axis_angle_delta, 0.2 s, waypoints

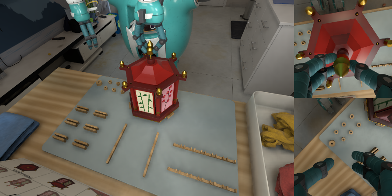R 327 -168 1048, 3 2 -100, 65 76 3, 30, tips 0 -24 145, 12 23 146, -12 23 147. L 358 104 1073, -2 -1 -100, 20 98 -2, 17, tips 0 17 145, 12 -18 147, -12 -16 146. Base. Camera 796 265 1340, -62 -27 -74, -33 94 -7

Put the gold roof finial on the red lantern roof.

right position: 0.0 0.0 0.0; thumb: 0.0 0.1 0.0; index: 0.0 0.0 0.0; middle: 0.0 0.1 0.0
left position: 0.0 0.0 -0.4; gripper: 0.3; thumb: 0.0 -1.7 -0.7; index: 0.0 1.6 -0.6; middle: 0.0 1.1 -0.4
base: 0.0 0.0 0.0
